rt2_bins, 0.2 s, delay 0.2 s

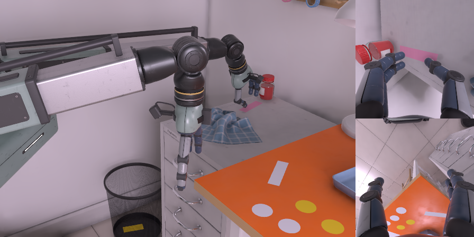R 569 68 791, 0 0 -100, 0 100 0, 126, tips 0 -75 146, 12 74 147, -12 74 147. L 676 682 701, 26 43 -86, -44 -74 -51, 40, tips 0 29 146, 12 -28 147, -12 -28 147. Camera 700 -689 1271, -18 88 -44, 98 20 0

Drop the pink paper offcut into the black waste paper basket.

0 128 128 128 128 128 128 0 128 128 128 128 128 128 128 128 128 128 128 128 128 128 128 174 128 128 128 128 128 128 128 128 128
